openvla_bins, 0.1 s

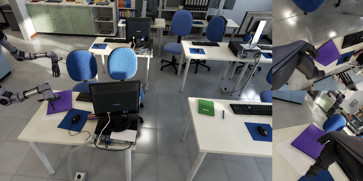R -732 126 1520, -2 77 64, -29 -62 73, 96, tips 15 -12 123, 26 105 124, 5 106 125, -16 106 122, -40 102 103. L -867 -188 1862, 29 61 -73, 2 -77 -64, 52, tips 15 -14 125, 24 -80 125, 5 -80 125, -14 -80 122, -35 -81 110. Base. Camera 1979, 2 -77 -64

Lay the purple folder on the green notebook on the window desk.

128 133 133 128 128 128 255 128 128 128 128 128 128 128 128 128 128 128 128 128 128 128 128 133 132 128 128 128 138 128 128 128 128 128 128 128 128 128 128 128 128 128 128 128 128 128 128
